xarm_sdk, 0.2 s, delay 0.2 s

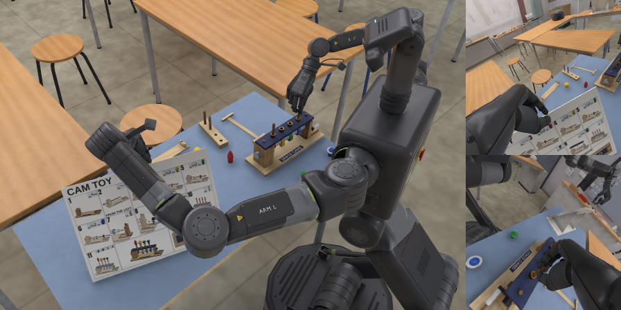R 339 -252 912, 1 4 -100, 3 100 4, 4, tips 13 37 124, 21 56 126, 5 55 125, -10 40 66, -22 40 60. L 537 327 1054, -22 -26 -94, -76 65 0, 0, tips 15 -38 125, 16 -55 126, 6 -43 74, -10 -40 66, -21 -39 59. Base. Camera -96 866 1878, 38 -58 -72, -84 -54 0
right.set_servo_cartesian([339.0, -251.7, 911.8, 177.5, 0.3, 178.5])
right.set_gripper_position(35)
right.move_thumb(13.1, 36.5, 124.1)
right.move_index(21.2, 55.6, 125.7)
right.move_middle(4.7, 55.3, 125.1)
right.move_ring(-9.8, 39.8, 66.3)
right.move_little(-21.7, 39.5, 60.0)
left.set_servo_cartesian([537.5, 326.5, 1053.7, -179.8, -20.1, -130.3])
left.set_gripper_position(0)
left.move_thumb(15.4, -38.0, 124.6)
left.move_index(16.1, -55.5, 125.7)
left.move_middle(6.4, -43.3, 74.3)
left.move_ring(-9.7, -40.5, 65.9)
left.move_little(-21.5, -39.2, 59.2)
base.move(0.0, 0.0, 0.0)

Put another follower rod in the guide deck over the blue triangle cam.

right.set_servo_cartesian([339.6, -250.7, 903.8, 177.5, 0.3, 178.5])
right.set_gripper_position(6)
right.move_thumb(12.6, 38.6, 123.4)
right.move_index(20.6, 55.4, 125.4)
right.move_middle(4.0, 53.2, 124.5)
right.move_ring(-9.8, 39.7, 66.4)
right.move_little(-21.5, 39.5, 60.1)
left.set_servo_cartesian([537.7, 326.4, 1053.7, -179.8, -20.1, -130.3])
left.move_thumb(15.3, -38.0, 124.6)
left.move_index(16.8, -56.0, 125.9)
left.move_middle(6.4, -43.5, 73.8)
left.move_ring(-9.8, -39.8, 65.3)
left.move_little(-21.3, -39.2, 59.2)
